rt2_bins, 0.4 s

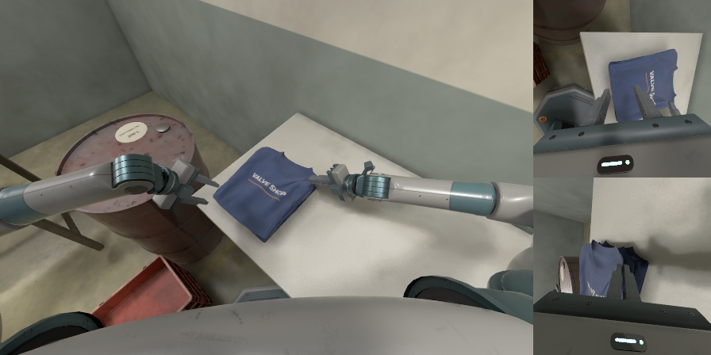R 556 -232 898, 59 45 -67, -48 -47 -74, 5. L 475 152 991, 31 -37 -88, 64 -60 48, 56. Base. Head -5 55. Camera 126 -7 1558, 57 -5 -82, -9 -100 0

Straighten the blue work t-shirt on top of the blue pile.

0 127 128 125 131 125 128 211 128 128 128 128 128 128 143 128 128 128 128 128
